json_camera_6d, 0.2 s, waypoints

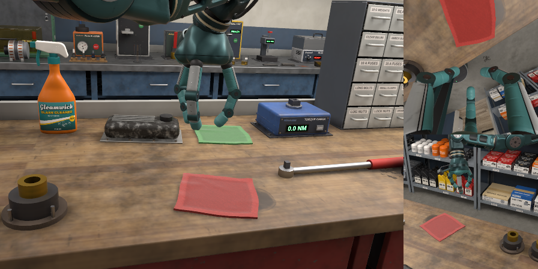R 0 -29 630, -4 98 20, 67 18 -72, 46, tips 0 -34 153, 26 15 153, -26 15 153. Camera 1288, 6 -94 -33
{"arm": {"position": [0.000, -0.029, 0.630], "rotation": [0.739, -0.110, 0.664, 0.672, 0.177, -0.719], "gripper": 0.046, "thumb": [0.000, -0.034, 0.153], "index": [0.026, 0.015, 0.153], "middle": [-0.026, 0.015, 0.153]}}

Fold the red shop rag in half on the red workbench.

{"arm": {"position": [0.008, -0.031, 0.633], "rotation": [0.841, -0.083, 0.534, 0.540, 0.199, -0.818], "gripper": 0.016, "thumb": [0.000, -0.019, 0.147], "index": [0.005, 0.003, 0.143], "middle": [-0.005, 0.003, 0.143]}}
